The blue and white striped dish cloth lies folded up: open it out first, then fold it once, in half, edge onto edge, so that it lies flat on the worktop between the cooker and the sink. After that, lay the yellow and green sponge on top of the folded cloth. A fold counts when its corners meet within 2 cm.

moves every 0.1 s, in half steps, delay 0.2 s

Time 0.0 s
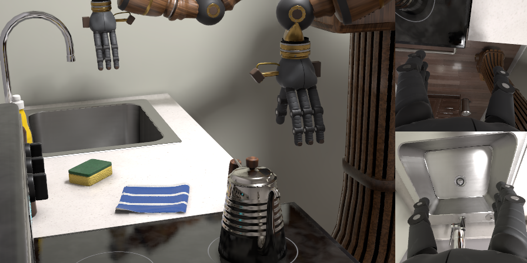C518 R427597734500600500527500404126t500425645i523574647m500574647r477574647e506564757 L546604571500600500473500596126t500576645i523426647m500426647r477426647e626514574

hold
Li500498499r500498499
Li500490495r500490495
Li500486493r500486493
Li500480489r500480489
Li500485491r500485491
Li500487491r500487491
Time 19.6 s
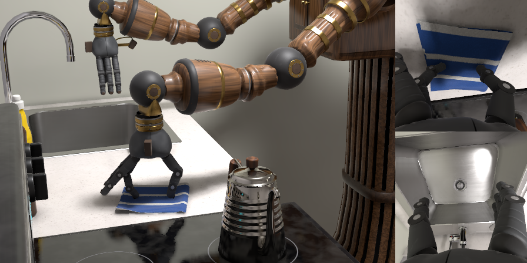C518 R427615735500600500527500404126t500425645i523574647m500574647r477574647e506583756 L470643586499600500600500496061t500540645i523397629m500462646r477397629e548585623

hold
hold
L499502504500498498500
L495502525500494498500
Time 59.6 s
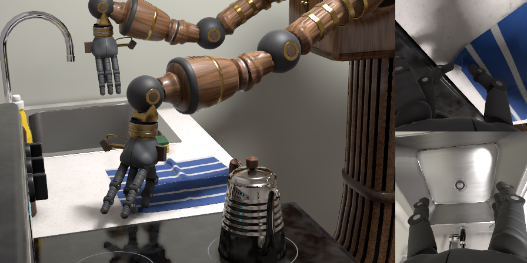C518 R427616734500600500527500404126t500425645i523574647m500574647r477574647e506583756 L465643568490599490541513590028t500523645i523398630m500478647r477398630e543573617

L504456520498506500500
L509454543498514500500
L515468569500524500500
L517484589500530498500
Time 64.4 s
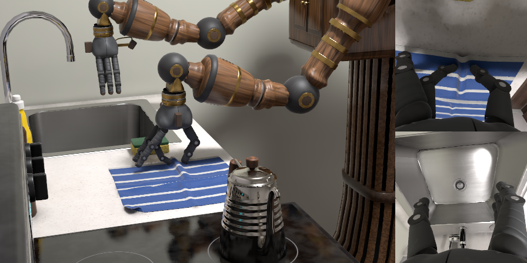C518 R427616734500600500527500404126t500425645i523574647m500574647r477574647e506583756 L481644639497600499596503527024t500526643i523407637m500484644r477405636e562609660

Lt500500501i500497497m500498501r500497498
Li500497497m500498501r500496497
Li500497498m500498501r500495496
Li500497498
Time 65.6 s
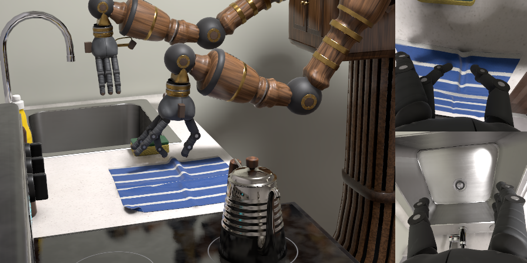C518 R427615734500600500527500404126t500425645i523574647m500574647r477574647e506583756 L481638639490600498596510527036t500528645i523402633m500474647r477401633e564610661

L500498500502480502500
L504496498504454501500
L505498495506434501500i500498498
L503498494506422503500
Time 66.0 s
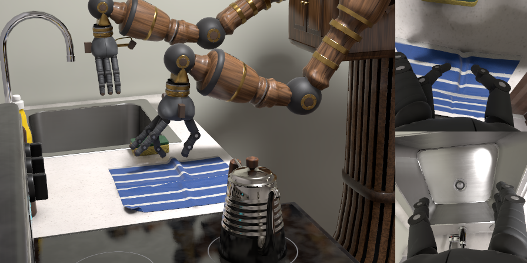C518 R427616734500600500527500404126t500425645i523574647m500574647r477574647e506583756 L480638639490599498594510533039t500529645i523399631m500472647r477401633e564610661

L503498494506416503500
L503498496508414503500i500498498
L503498496508418501500
L503498496506424501500i500497497
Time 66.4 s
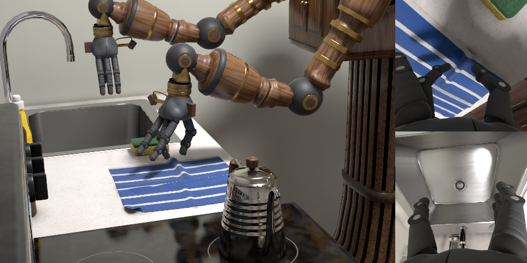C518 R427616734500600500527500404126t500425645i523574647m500574647r477574647e506583756 L481638638490599497561509578040t500529645i523399631m500472647r477401633e565611661

L503498496504430501500
L503498496504438501500
L501498496504450501500
L502500498504460501500
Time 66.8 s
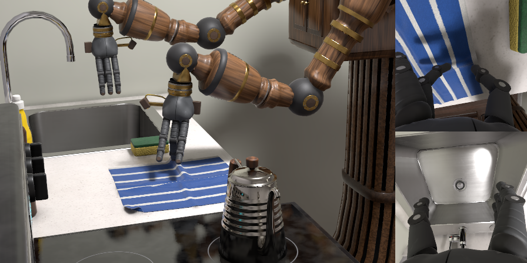C518 R427616734500600500527500404126t500425645i523574647m500574647r477574647e506583756 L482638637490599496507505600040t500529645i523399631m500472647r477401633e565611660

L502510498503476496500
L500524498503492490500
L498528500502498488500
L500526500502500488500
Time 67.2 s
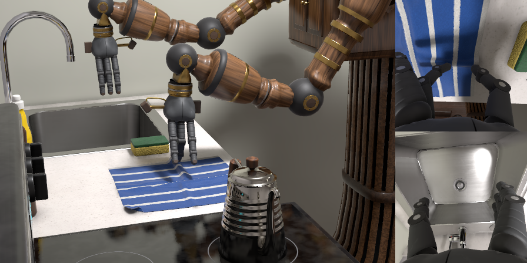C518 R427616734500600500527500404126t500425645i523574647m500574647r477574647e506583756 L482638636492600496477502597040t500529645i523399631m500472647r477401633e564611659

L500516500
hold
hold
hold
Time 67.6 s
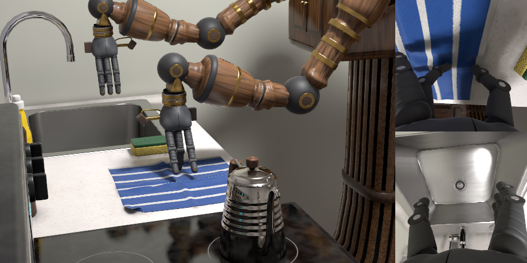C518 R427616734500600500527500404126t500425645i523574647m500574647r477574647e506583756 L482643636500600498476502597039t500529645i523399631m500472647r477401633e562609658

hold
L502502500500500498500t500501501
hold
hold
L501474496498502512500t500495500i500498498m500505500
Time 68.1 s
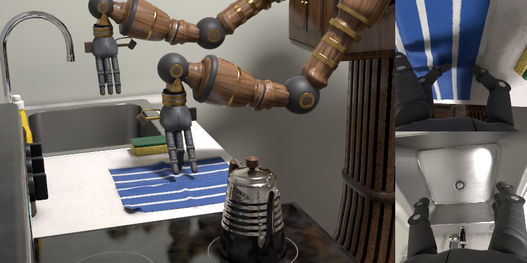C518 R427616734500600500527500404126t500425645i523574647m500574647r477574647e506583756 L482643636500600498476502597039t500529645i523399631m500472647r477401633e562609658

L498446484495506523500
L488440451494514519500t500495500m500505500
L478450420495522511500t500495499i500498498m500506499r500497497
L471462401497526504500t500499500m500501500r500496496
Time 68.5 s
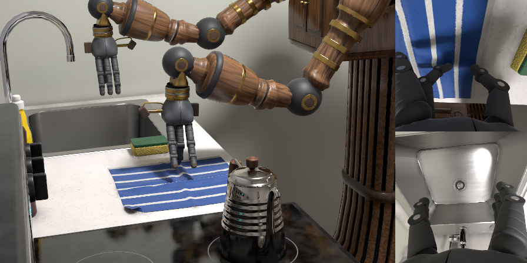C518 R427616734500600500527500404126t500425645i523574647m500574647r477574647e506583756 L481638635492600497478502598034t500527645i523400631m500475647r477401633e564610658

L469476395500526500500t500499500i500496496r500498498
L469486393502528498500i500496496
L469494395502528498500r500495496
L471498397500528502500i500497498
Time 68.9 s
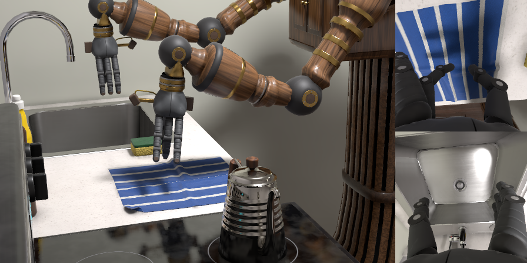C518 R427616734500600500527500404126t500425645i523574647m500574647r477574647e506583756 L476629615487599497496503600028t500524645i523401632m500479646r477402633e559604640

L471500397499528506500
L472508403497526508500i500497497
L475514414497522510500
L479518426499518508500i500499499
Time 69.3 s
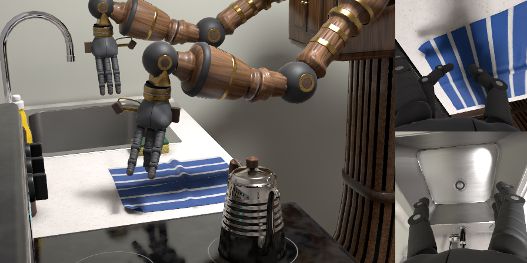C518 R427616734500600500527500404126t500425645i523574647m500574647r477574647e506583756 L469629592486599501518502598028t500524645i523399631m500478647r477399631e554591624

L482520438499516508500
L486518449499514506500
L489516461499512504500
L493508479
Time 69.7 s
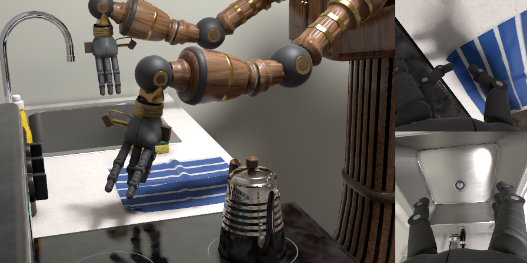C518 R427616734500600500527500404126t500425645i523574647m500574647r477574647e506583756 L464633574481598503533504594028t500524645i523397629m500478647r477398630e549580616

L497502494
hold
hold
hold
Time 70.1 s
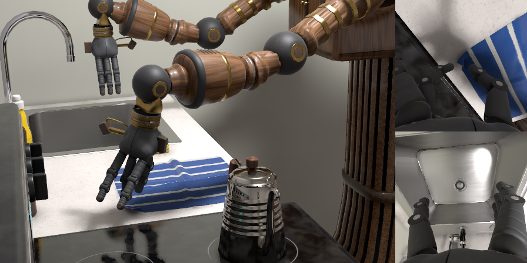C518 R427616734500600500527500404126t500425645i523574647m500574647r477574647e506583756 L462635569479598504538505593028t500524645i523397629m500478647r477398630e546573613

hold
L500516496507502509500
L499530492512502519500
L501534490512500517500
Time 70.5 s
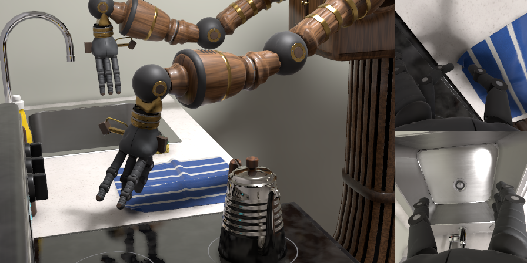C518 R427616734500600500527500404126t500425645i523574647m500574647r477574647e506583756 L462635569478597504538505593028t500524645i523397629m500478647r477398630e546573613

L501530492507500511500
L500522498505500505500
L500518502
hold
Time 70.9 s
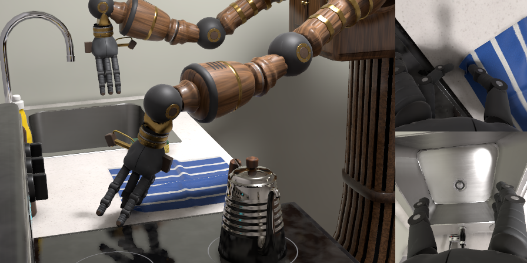C518 R427615734500600500527500404126t500425645i523574647m500574647r477574647e506583756 L462643567468594512538501593028t500524645i523397629m500478647r477398630e548573611

hold
hold
L502506502t500497500m500504500
L503506506t500496500m500505500
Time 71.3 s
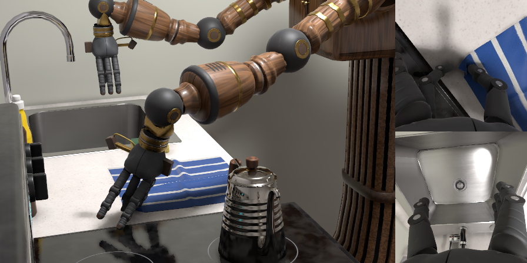C518 R427615735500600500527500404126t500425645i523574647m500574647r477574647e506583756 L462643568468594512538501593027t500523645i523397629m500478647r477398630e548572611

L503504508t500496500m500505500
L503504508t500496500m500505500
L503504506t500496501m500505500
L503504506m500505500
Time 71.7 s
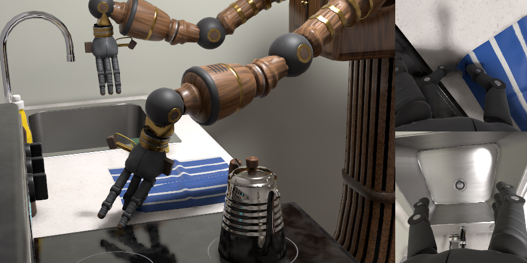C518 R427616735500600500527500404126t500425645i523574647m500574647r477574647e506583756 L462643569468594512538501593019t500519644i523397629m500482647r477398630e549574611

L503504508t500497501m500505500
L503506508t500496500m500505500
L503506508t500496500m500505500
L503504506t500496501m500505500
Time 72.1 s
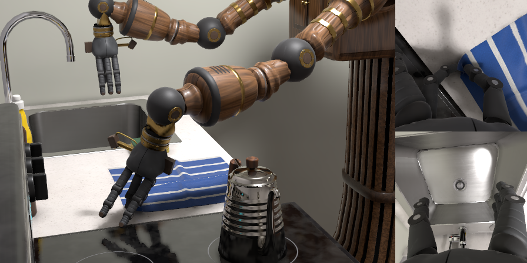C518 R427615735500600500527500404126t500425645i523574647m500574647r477574647e506583756 L462643570468594512538501593009t500514644i523397629m500488647r477398630e550577611

L502504504t500497501m500505500
Lt500496501m500505500
Lt500496500m500506499
Lt500495500m500507499
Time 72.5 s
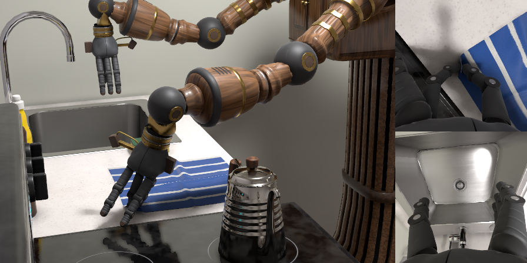C518 R427615735500600500527500404126t500425645i523574647m500574647r477574647e506583756 L463643571468594512538501593000t500510645i523397629m500492647r477398630e552579612

Lt500497498m500507497
Lt500492496i500504503m500513494r500501501
L499504504t500488494i500506505m500519490r500505504
L494480519500492498500t500486494i500506505m500520490r500508506
L490452535500484498500i500506505r500507506
L488434548500478496500t500490496i500506505m500515493r500506505
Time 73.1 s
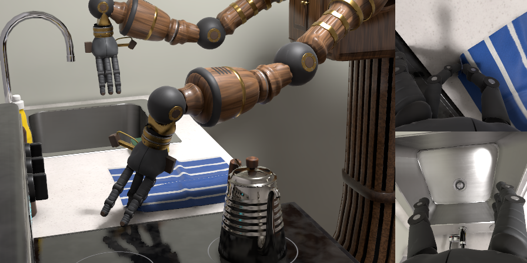C518 R427616734500600500527500404126t500425645i523574647m500574647r477574647e506583756 L463643571468594512537501593000t500510645i523401632m500493648r477401633e552579612

L488430552501474494500t500489495i500507505m500517492r500507504
L486436552503468494500t500488495i500507504m500519491
L486444550503466494500t500487494i500507504m500520490r500503502
L486448548503466492500i500507504
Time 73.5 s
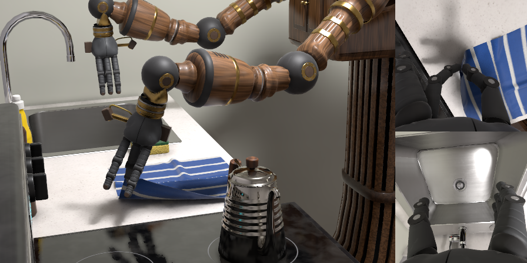C518 R427615735500600500527500404126t500425645i523574647m500574647r477574647e506583756 L460629582469595507520500598000t500510645i523408638m500493648r477410640e553585616

L486450548501466492500i500507504
L484454552501464494500i500507504
L483458557503464494500i500506503
L481468559503466492500
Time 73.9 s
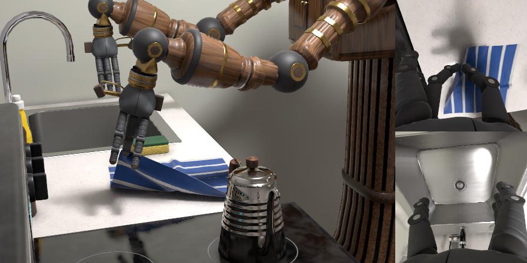C518 R427616734500600500527500404126t500425645i523574647m500574647r477574647e506583756 L457618592474596500493498600000t500510645i523417643m500493648r477414642e549586623

L483486559501466492500i500503501
L483510557501466494500
L483528557503466494500t500488495m500518491
L483540555503464492500t500492497m500513494
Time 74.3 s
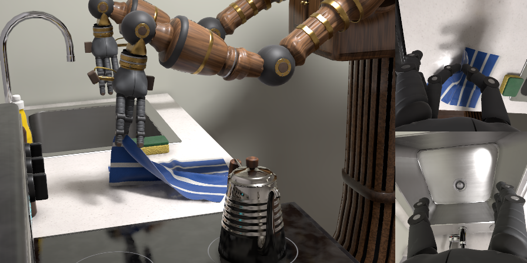C518 R427616734500600500527500404126t500425645i523574647m500574647r477574647e506583756 L453613605479598495466497594000t500510645i523422645m500493648r477413642e542584633

L482544553501464492500t500493497i500498499m500511495r500497498
L482546551501466494500i500496498r500496497
L484548550501466494500i500495498r500495497
L484552552501468494500
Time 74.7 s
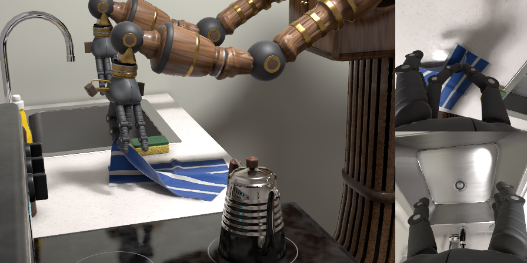C518 R427616734500600500527500404126t500425645i523574647m500574647r477574647e506583756 L449622617487599492442499581000t500510645i523422645m500493648r477413641e538583642

L484556552501472496500i500497499
L484552548502480498500i500498499
L487546542500488498500r500497498
L490538535500494498500
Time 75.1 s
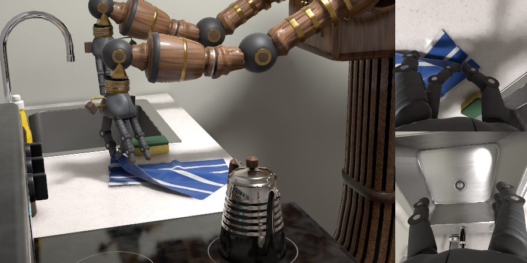C518 R427616734500600500527500404126t500425645i523574647m500574647r477574647e506583756 L445634628493599491425501566000t500510645i523417643m500493648r477410640e534579649

L493528527500496500500
L496514515
L499504504
hold
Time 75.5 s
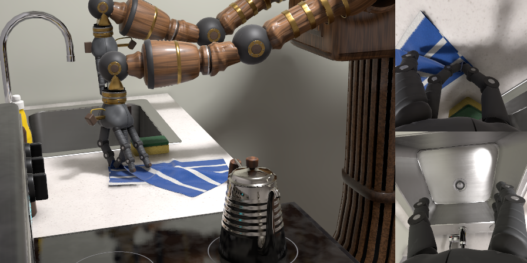C518 R427616734500600500527500404126t500425645i523574647m500574647r477574647e506583756 L443642635495599491422502562000t500510645i523416642m500493648r477408638e531575653

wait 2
Lt500495498i500498499m500509496r500499499
L496500502500500502500t500503499i500491495m500499498r500496497
L495500505t500511500i500487491m500488499
L495500507500500502500t500514500i500484488m500484499r500489491
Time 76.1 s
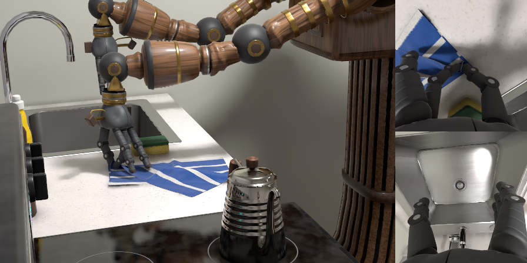C518 R427616734500600500527500404126t500425645i523574647m500574647r477574647e506583756 L443642635495599491422501562000t500510645i523416642m500493648r477408638e531574653

L495500507499500504500t500513500i500489491
L493500507t500508500
L493500507500500502500m500497500
L493496505
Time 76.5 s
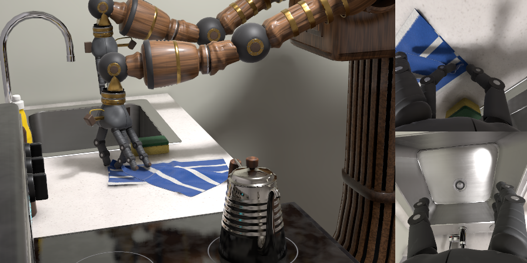C518 R427616734500600500527500404126t500425645i523574647m500574647r477574647e506583756 L442642636492599491422500562023t500521645i523400631m500480647r477400632e530574654

L496484502
L500464500
L513450490500508500500
L529446476500518498500
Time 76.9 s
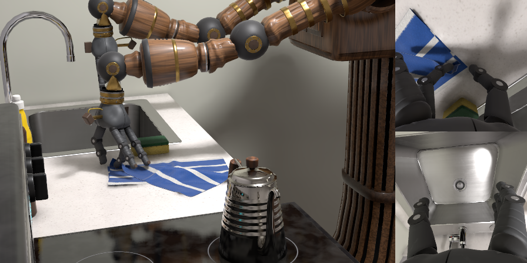C518 R427616734500600500527500404126t500425645i523574647m500574647r477574647e506583756 L440641637492599491422499562030t500525645i523397629m500477647r477397629e529572654

L553462457500534496500
L573484440500546496500
L580496432499550494500
L580498430499550494500
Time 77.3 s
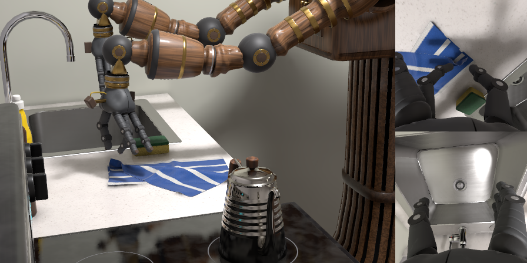C518 R427616735500600500527500404126t500425645i523574647m500574647r477574647e506583756 L446631632491599492431500573030t500525645i523397629m500477647r477397629e535582653

L578498434499550494500
L581502436499552494500
L578506434499552494500
L578510434499550492500
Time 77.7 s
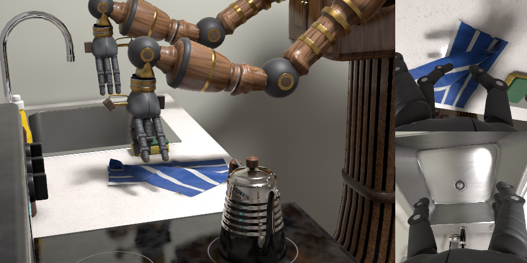C518 R427616734500600500527500404126t500425645i523574647m500574647r477574647e506583756 L464630617492600494464502593030t500525645i523397629m500477647r477397629e548596644

L575512436499546494500
L569512443499544494500
L560510450499540494500
L551508457500534496500
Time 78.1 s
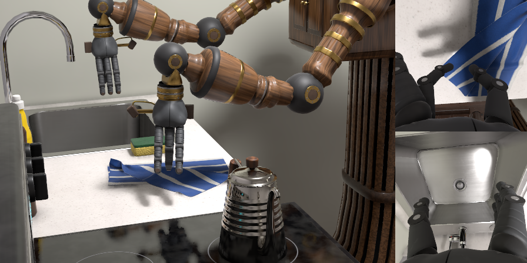C518 R427616734500600500527500404126t500425645i523574647m500574647r477574647e506583756 L481632603494600496501504600030t500525645i523397629m500477647r477397629e561602631

L544506464500528498500
L535504471500522498500
L520502483500512498500
L505500495
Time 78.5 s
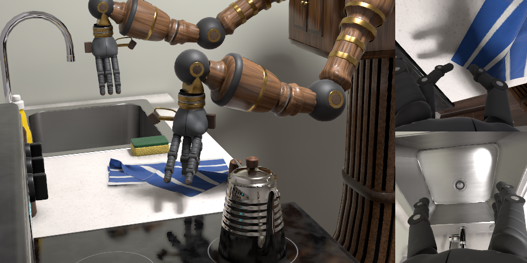C518 R427616734500600500527500404126t500425645i523574647m500574647r477574647e506583756 L493634593496600497528504596030t500525645i523397629m500477647r477397629e572604622

hold
hold
L490514497502490498500
L479528495503482496500
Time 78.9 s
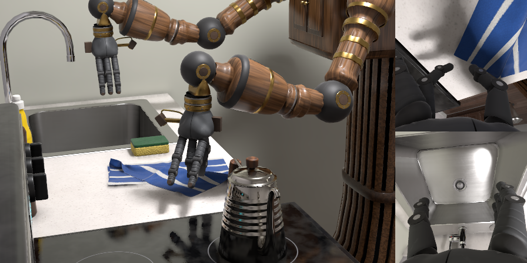C518 R427616734500600500527500404126t500425645i523574647m500574647r477574647e506583756 L495635591497600497533504594030t500525645i523397629m500477647r477397629e574604620

L479532495503484496500
L485532496502488498500
L492524497
L498516500
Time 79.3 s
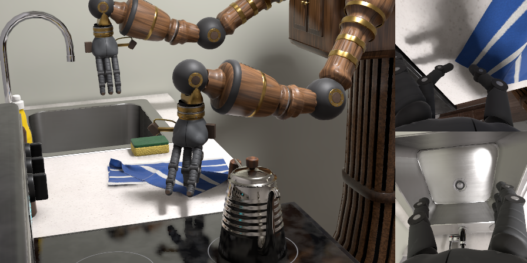C518 R427616734500600500527500404126t500425645i523574647m500574647r477574647e506583756 L492640590500600499524501597030t500525645i523397629m500477647r477397629e570602621

L502508502
hold
hold
hold
